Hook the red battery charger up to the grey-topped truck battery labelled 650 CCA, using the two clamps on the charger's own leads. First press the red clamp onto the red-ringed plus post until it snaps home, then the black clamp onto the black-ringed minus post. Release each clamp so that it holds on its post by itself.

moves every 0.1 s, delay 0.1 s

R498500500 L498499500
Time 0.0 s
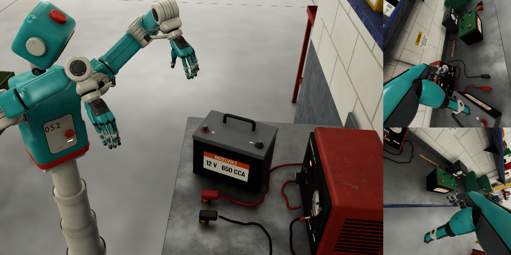C537 R451639419499600500563500422063t510492581i514569582m503570583r492570580l481569568e390620417 L492626476500600500437500578063t510508581i514431582m503430583r492430580l481431568e459620529

hold
Lr500507501l500501501
L497500501i501500500m501500500r500528496l501516505
R497499501 Li502500500r501542478l504536497
Lm501500500r502534465l505541479
Lm501500500r501516471l503526470
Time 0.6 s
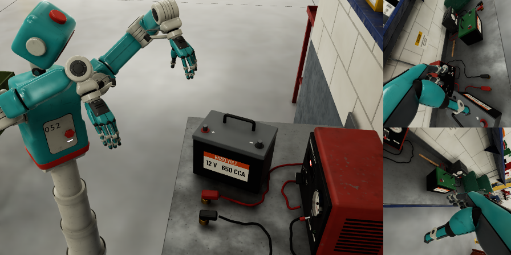C537 R450638419499600500563500422063t510492581i514569582m503570583r492570580l481569568e390620418 L492626476500600500437500578063t510508581i516431582m504430583r493471561l485467565e459620530

R498500500 Ll501508475
Ll500500490
Lr500500498
L500501500500500499500l501500499
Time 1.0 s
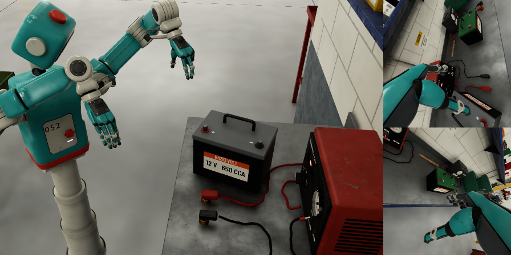C537 R450639419499600500563500422063t510492581i514569582m503570583r492570580l481569568e390620418 L492626476500600500437500578063t510508581i516431582m504430583r493474547l486475542e459620530

L508507501500501497500
L520518503500503494500r500500499
L532532504501506489500r500500499l500500499
L541546505503509485500r500500499
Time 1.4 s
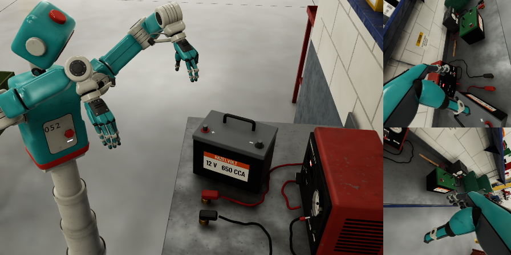C537 R450639419499600500563500422063t510492581i514569582m503570583r492570580l481569568e390620418 L499632477506600500440504580063t510508581i516431582m504430583r493474545l486475541e462626531

L544559505506512481500r500500499
L542570503508515477500
L533577500510518475500
L520578495512521474500
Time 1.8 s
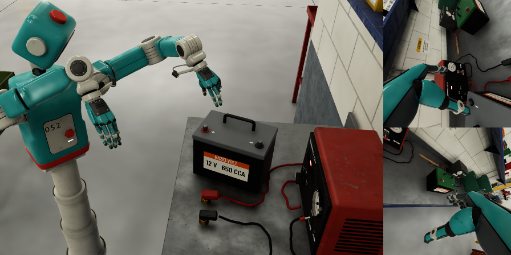C537 R451639419499600500563500422063t510492581i514569582m503570583r492570580l481569568e390620417 L519658478535593505458511590063t510508581i516431582m504430583r493474544l486475540e467646532

L507575490512523474500
L495566487510523475500e492548498
L487554485508521478500e490543496
L484541484506517482500e490533495
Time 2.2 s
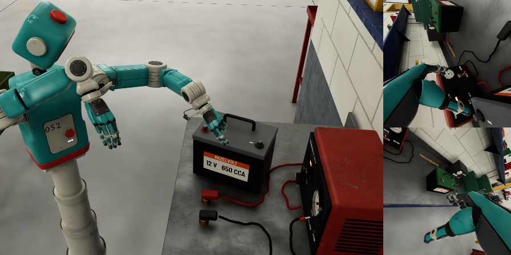C537 R450639419499600500563500422063t510492581i514569582m503570583r492570580l481569568e390620417 L522688473568574501493505600063t510508581i516431582m504430583r493474544l486475540e464667532

L485527487504513487500e492524495
L490514493502507492500e496513497
L495505498e499504498
L497500500e501500498
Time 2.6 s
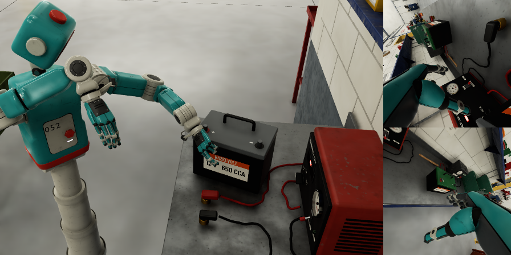C537 R450639419499600500563500422063t510492581i514569582m503570583r492570580l481569568e390620418 L518698468579561493509500600063t510508581i516431582m504430583r493474544l486475540e462673531

Le501500498
hold
hold
R497504500e502505501 L498503500e503500499
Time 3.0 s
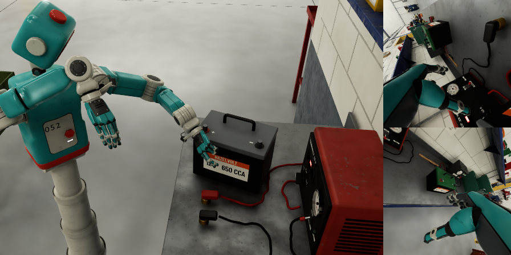C537 R450639419499600500563500422063t510492581i514569582m503570583r492570580l481569568e390620417 L518698468579561493509500600063t510508581i516431582m504430583r493474544l486475540e462673531

R498510500e502512501 L498509501e504504500
R498517500e502518501 L498516501e504510501
R498523501e502523499 L498522501e504514500
R498527501e502525497 L497527500e503518499
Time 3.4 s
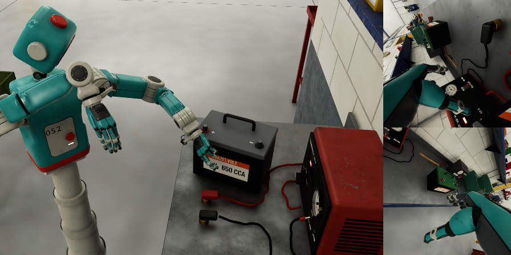C537 R451646419499600500563500422063t510492581i514569582m503570583r492570580l481569568e390627417 L518705468579561493509500600063t510508581i516431582m504430583r493474544l486475540e463677531

R498525500e502523498 L497524501e503518499
R497521500e502522500 L497520501e503517499
R497521500e502522500 L497521501e503517499
R498521500e502522500 L498521501e503517499
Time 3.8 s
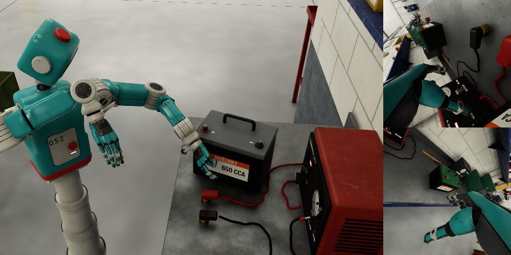C537 R450655419499600500563500422063t510492581i514569582m503570583r492570580l481569568e390637416 L518714468579561493509500600063t510508581i516431582m504430583r493474544l486475540e464684532

R498520500e503522500 L498520501e503517499
R498520501e503522500 L498519501e503517499
R498521501e502522499 L497519501e503517499
R497521500e502522499 L497519500e502517499
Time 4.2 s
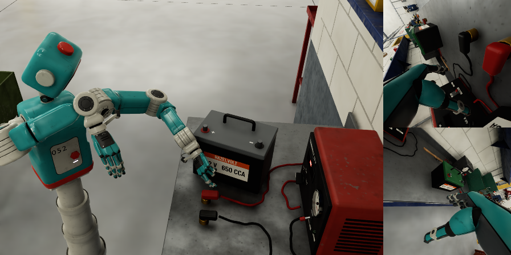C537 R451664419499600500563500422063t510492581i514569582m503570583r492570580l481569568e391646416 L518724468579561493509500600063t510508581i516431582m504430583r493474544l486475540e465692532

R497520500e502522499 L497519501e503516499
R498517501e503520501 L498517501e503513500
R498511501e503516503 L498511501e504508500
hold
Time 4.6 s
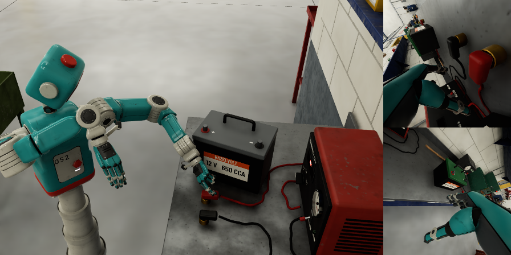C537 R451672419499600500563500422063t510492581i514569582m503570583r492570580l481569568e391654416 L518732468579561493509500600063t510508581i516431582m504430583r493474544l486475540e466697532

hold
L496499502
hold
hold
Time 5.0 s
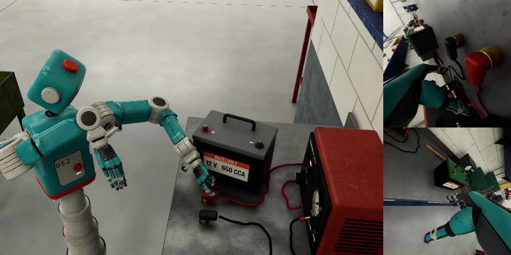C537 R450672419499600500563500422063t510492581i514569582m503570583r492570580l481569568e391654416 L518732468579561493509500600063t510508581i516431582m504430583r493474544l486475540e466697532

L497508501500501500500t500493501i500505501m500505500
L496517501i500507501
L496521501t500494500m500505500
L496520501t500498500m500501500
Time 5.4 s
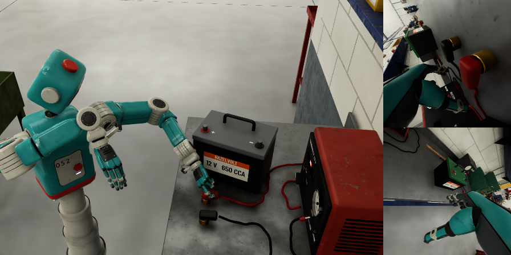C537 R450672419499600500563500422063t510492581i514569582m503570583r492570580l481569568e391654416 L518737468578561492510500600056t510502582i516436583m504435583r493474544l486475540e465702531

L496516501t500485501i499506501m500508500r500499499l500499499
L497511501t500499500i500501500m500503500
L497505501t501483499i499507500m500508500r500500499
L497501501t500506499i500498499m500499500
